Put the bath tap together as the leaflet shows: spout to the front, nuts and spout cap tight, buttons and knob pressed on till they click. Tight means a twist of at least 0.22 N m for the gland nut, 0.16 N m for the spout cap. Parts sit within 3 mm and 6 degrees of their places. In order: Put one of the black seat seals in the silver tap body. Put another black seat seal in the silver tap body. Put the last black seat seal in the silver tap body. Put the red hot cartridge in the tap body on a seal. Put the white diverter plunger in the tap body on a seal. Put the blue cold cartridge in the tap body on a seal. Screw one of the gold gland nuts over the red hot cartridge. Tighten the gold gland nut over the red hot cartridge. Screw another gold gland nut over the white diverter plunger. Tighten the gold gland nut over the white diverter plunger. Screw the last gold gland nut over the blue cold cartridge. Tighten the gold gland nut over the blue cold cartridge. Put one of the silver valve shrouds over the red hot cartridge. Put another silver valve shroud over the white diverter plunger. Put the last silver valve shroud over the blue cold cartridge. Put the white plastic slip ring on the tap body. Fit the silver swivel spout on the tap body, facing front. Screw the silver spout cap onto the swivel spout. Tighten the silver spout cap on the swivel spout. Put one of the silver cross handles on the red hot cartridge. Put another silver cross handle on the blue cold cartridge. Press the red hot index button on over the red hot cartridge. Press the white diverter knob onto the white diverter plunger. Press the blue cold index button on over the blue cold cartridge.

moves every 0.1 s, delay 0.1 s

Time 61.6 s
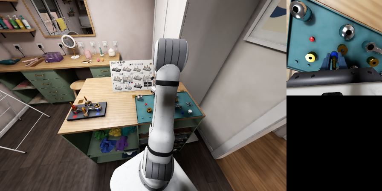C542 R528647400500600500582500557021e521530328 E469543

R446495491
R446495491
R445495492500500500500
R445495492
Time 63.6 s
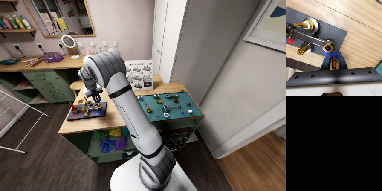C542 R411637383500600500582500557021e471540323 E469543

R495507499501500500500
R500504500
R500501500500500500500
hold
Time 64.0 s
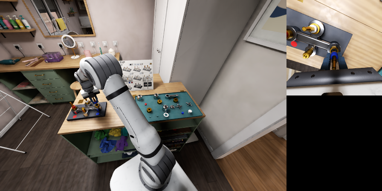C542 R409639382500600500582500557021e469541324 E469543

hold
R501507499
R501513499
R500514500
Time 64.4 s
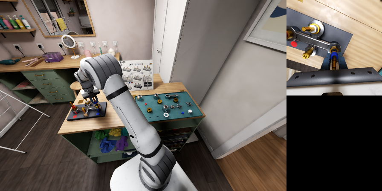C542 R409640382500600500582500557021e469541324 E469543

R500509500
R500504500
hold
hold
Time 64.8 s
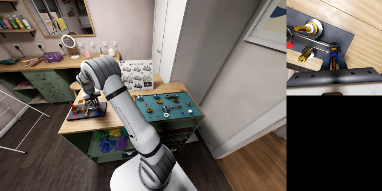C542 R409645382500600500582500557021e468543325 E469543

hold
R500501499
R500503500
hold
hold
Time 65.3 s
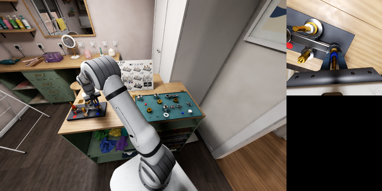C542 R409646382500600500582500557021e468543325 E469543

hold
R500500499500500500515
R500500499500500500513
hold
hold
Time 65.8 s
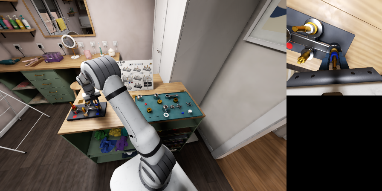C542 R409646382500600500582500557034e468543325 E469543

hold
hold
R500485500
R501469500
R504457500500499500500
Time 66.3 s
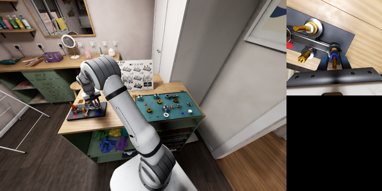C542 R409641382500600500582500557034e470541324 E469543

R510455500500497500520
R526467500500491500500
R542485499500485500500
R550501499499482500500
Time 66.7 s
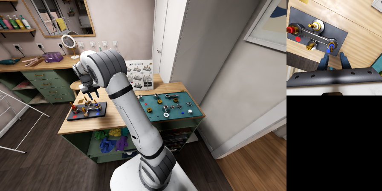C542 R414627382500600500578500562038e476536320 E469543

R552511499499482500500
R552515500500482500500
R552515499500482500500
R551514499500482499500
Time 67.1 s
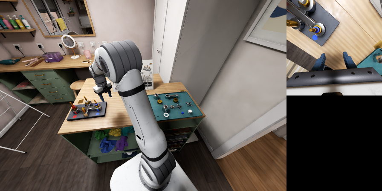C542 R439631382499600500556500583054e490528315 E469543

R551514499500482499500
R552514499500482500500
R552514499500482500500
R551515499500482500500
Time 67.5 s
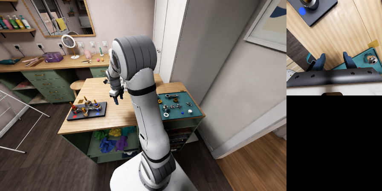C542 R459636382499600500535500594054e497526314 E469543

R551515499500482499500
R551514499500482499500
R551514499500482500500
R551514499500482500500
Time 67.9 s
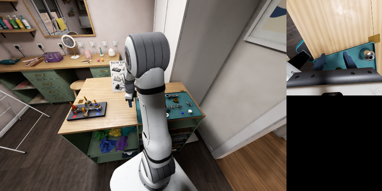C542 R481643381500600500508500600054e504524314 E469543

R550514500500483500500
R546513500500484499500
R541512499500485499500
R533512499500488499500
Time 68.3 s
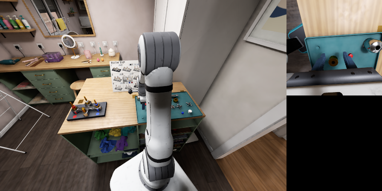C542 R503649381499600500482500598054e511525316 E469543

R524511500500492500500
R513510500500495500500
R505509500
hold
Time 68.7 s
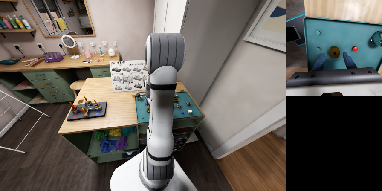C542 R514654381499600500469500595054e515526319 E469543

hold
hold
R500508500
R500517500
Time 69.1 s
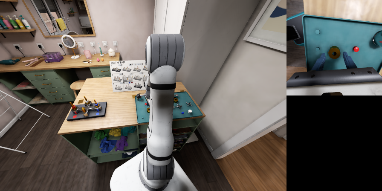C542 R514655381500600500469500595054e515527321 E469543

R500518500500501500500
R500513500
R500507499
R500502500
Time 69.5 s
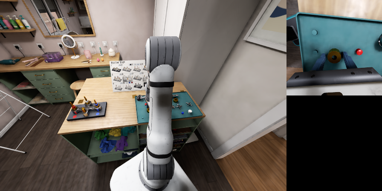C542 R514662381500600500470500595054e515529326 E469543

hold
R500499500500500500477
hold
R500500500
hold
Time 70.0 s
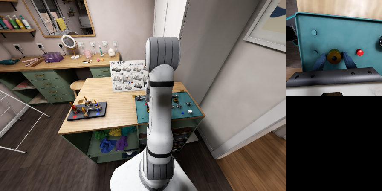C542 R514662381500600500470500595047e515529325 E469543

hold
hold
hold
hold
R497486500500499500500
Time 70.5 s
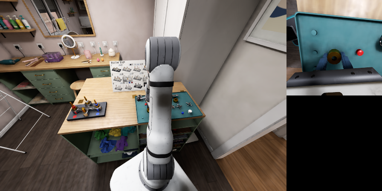C542 R514662381500600500470500595039e515529325 E469543

R491473500500497500500
R477470499500491500500
R462475499500485500500
R453480499500482500500
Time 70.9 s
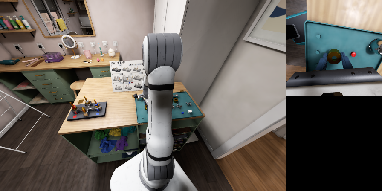C542 R504651380500600500458500591039e512525317 E469543

R452484498500481500500
R452486498500481501500
R451486499500481501500
R451486499500481501500
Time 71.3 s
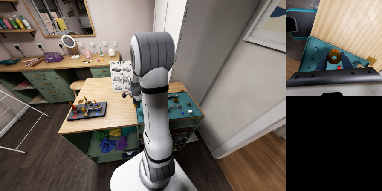C542 R483644380500600500434500575039e505524313 E469543

R451486498499481500500
R451486498499481500500
R451486499500481501500
R451486499500481501500
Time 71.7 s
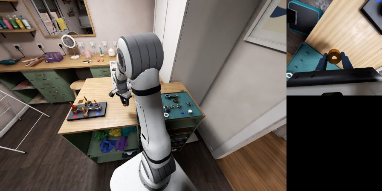C542 R465639379501600500417501556039e500525313 E469543

R452486499500481501500
R451487499500481501500
R451486498500481501500
R451486498500481500500
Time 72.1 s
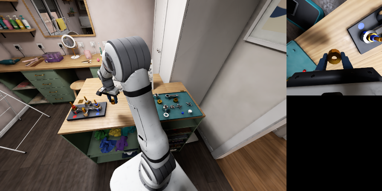C542 R440632378500600500404500526039e489528314 E469543

R451486499500482500500
R451486499499482501500
R452486499499481501500
R452486498500481501500
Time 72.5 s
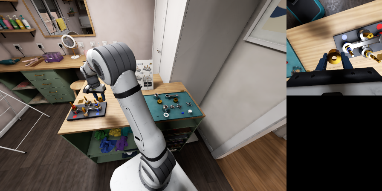C542 R419626378500600500400500498039e479532316 E469543

R451486498500481501500
R451486499500481500500
R451486499500482500500
R451486498500482501500
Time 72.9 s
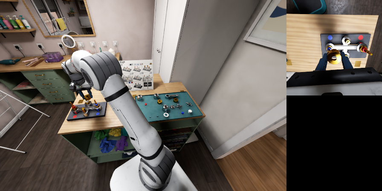C542 R398620377501600500405501470039e467540319 E469543

R451486498500481501500
R452487499500481501500
R452490499500482501500
R458502498500484500500
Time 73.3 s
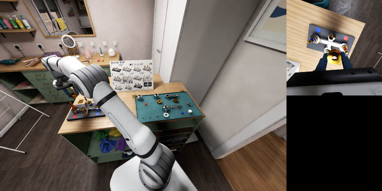C542 R376615376500600500417500445039e453554323 E469543

R467515499500487500500
R480523500500493501500
R492524500500497501500
R498517499
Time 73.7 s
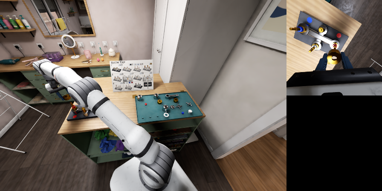C542 R367623376500600500425500434039e445565325 E469543

R500511499
R500505500
hold
hold
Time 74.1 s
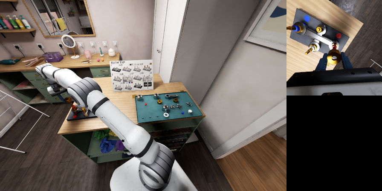C542 R367626376500600500425500434039e445565325 E469543

hold
R501509499
R501520499
R501529499
R501532500
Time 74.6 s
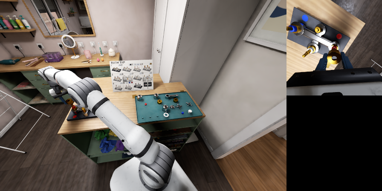C542 R367634376500600500425500434039e444565325 E469543

R500528500
R500521500
R500514499
R501509499
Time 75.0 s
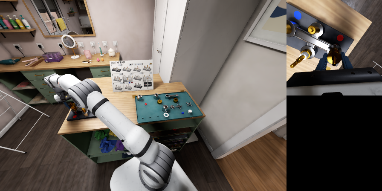C542 R367644376500600500425500434039e444567326 E469543

R500504500
hold
hold
R501500500500523499500
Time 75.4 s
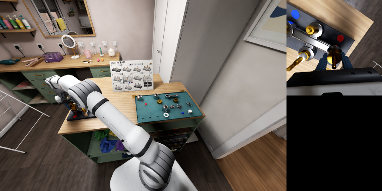C542 R367645376500600500425500434039e443567326 E469543

R501500500500546499500
R501501500500554499500
R501500500500555499500
R501500500501555499500
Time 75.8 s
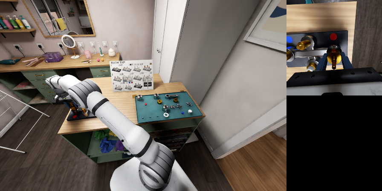C542 R367645376499600500400499503039e443567326 E469543

R501500500501555499500
R501500500500555499500
R501500500500555499500
R501500500500554499500
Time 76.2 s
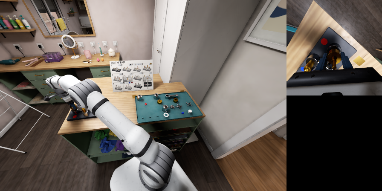C542 R367645376499600500427499569039e444567326 E469543

R501500500500554499500
R501500500500555499500
R501500500500555499500
R501500499500555498500
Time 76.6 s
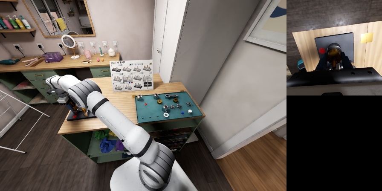C542 R366645376499600500511500599039e444567326 E469543

R501500499500555498500
R501500499500555499500
R501500499500555499500
R501500499500555499500
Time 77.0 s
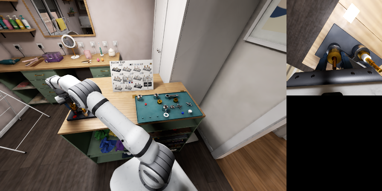C542 R367645376499600500581500559039e443568326 E469543

R501500499501555499500
R501500499501555499500
R501500499500555499500
R501500499500555499500
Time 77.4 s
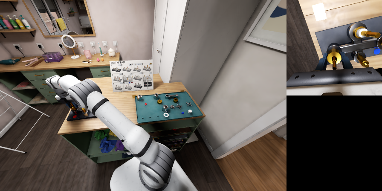C542 R367646376499600500600501491039e443567326 E469543

R501500499500554499500
R501500499500554499500
R501500499500555498500
R501500499500555498500
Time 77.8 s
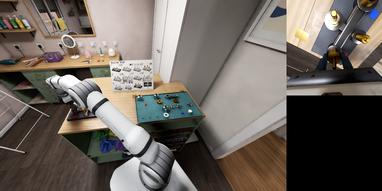C542 R367646376499600500553501415039e443567326 E469543

R501500499500555499500
R501500499500555499500
R501500499500551499500
R501500499500532499500
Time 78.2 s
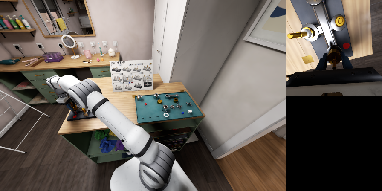C542 R367646376499600500484500401039e443567326 E469543

R501500499500512499500
hold
hold
R501500500500499499514
R501500500500499499507
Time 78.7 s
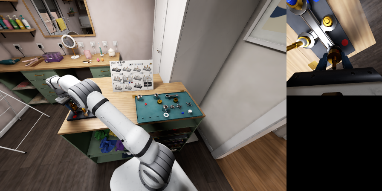C542 R367646376499600500465500406039e443567326 E469543

hold
R500500500
R500500499500496500500
R500500499500478500500
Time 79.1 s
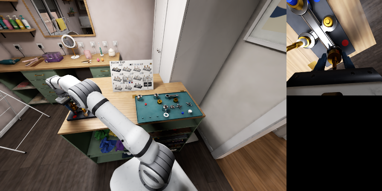C542 R367646376500600500465500406046e443568326 E469543

R500499500499458500500
R500500500499448500500
R500500500500447500500
R500499500500447500500
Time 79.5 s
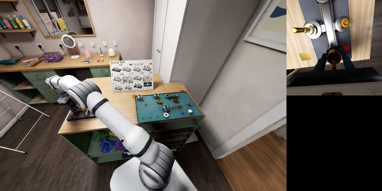C542 R367646376500600500527500404046e443568326 E469543

R500499500499446500500
R500500500499446500500
R500500500499447500500
R500500500499447500500
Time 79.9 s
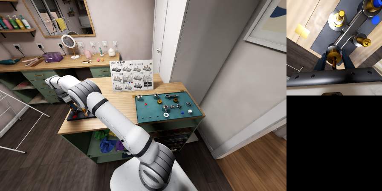C542 R367646376500600500588500453046e443568326 E469543

R500500500499447501500
R500500500500446501500
R500499500500446500500
R500499500499447500500
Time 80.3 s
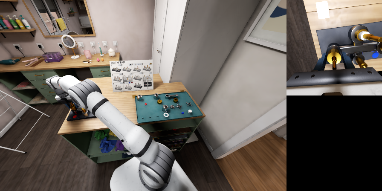C542 R367646376500600500598500521046e443568326 E469543

R500500500499447500500
R500500500500447500500
R500500499500446500500
R500500500499446500500
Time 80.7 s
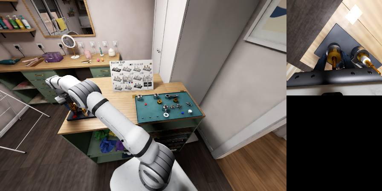C542 R367646376500600500553500585046e443568326 E469543

R500499500499447500500
R500499500500447501500
R500499500500447501500
R501500500500447500500
